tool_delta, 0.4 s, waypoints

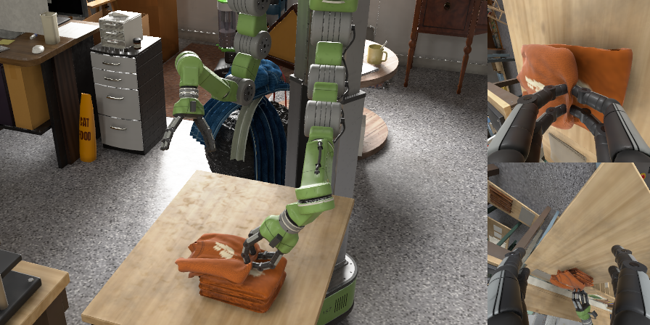R -163 864 1576, 0 84 -54, 92 21 32, 126, tips 18 -74 147, 18 74 147, -18 74 147, -18 -74 147. L 33 931 1129, -52 83 19, 77 56 -31, 0, tips 18 7 145, 18 -8 145, -18 -9 146, -18 7 145. Base. Camera 1024, 0 50 86, 100 -1 0

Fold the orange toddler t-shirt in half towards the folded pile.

R500499500500500500500t500500500i500500500m500500500r500500500 L500532497500500500500t500478487i500531480m500536476r500467478 B500500500
